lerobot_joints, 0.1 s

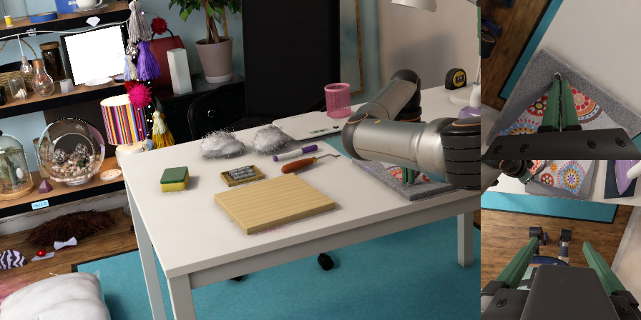R joints 130 20 -90 82 126 -108 67, 386 -75 1084, 0 0 -100, 0 -100 0, 80. L joints 79 10 -76 62 75 -96 0, 535 62 773, 0 0 -100, 77 64 0, 2. Torso joints 205. Camera -686 781 1396, 90 -24 -36, -30 -95 -13
{"right_j1.pos": 129.7, "right_j2.pos": 20.3, "right_j3.pos": -89.8, "right_j4.pos": 81.7, "right_j5.pos": 126.0, "right_j6.pos": -108.0, "right_j7.pos": 67.3, "right_grip.pos": 100, "left_j1.pos": 78.7, "left_j2.pos": 10.4, "left_j3.pos": -75.8, "left_j4.pos": 62.5, "left_j5.pos": 74.6, "left_j6.pos": -95.6, "left_j7.pos": 0.0, "left_grip.pos": 3, "t1.pos": 205.4}

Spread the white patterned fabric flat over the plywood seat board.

{"right_j1.pos": 129.8, "right_j2.pos": 20.3, "right_j3.pos": -89.8, "right_j4.pos": 81.6, "right_j5.pos": 126.1, "right_j6.pos": -108.1, "right_j7.pos": 67.3, "right_grip.pos": 100, "left_j1.pos": 78.6, "left_j2.pos": 12.9, "left_j3.pos": -75.5, "left_j4.pos": 65.7, "left_j5.pos": 75.0, "left_j6.pos": -96.3, "left_j7.pos": -0.9, "left_grip.pos": 0, "t1.pos": 205.2}
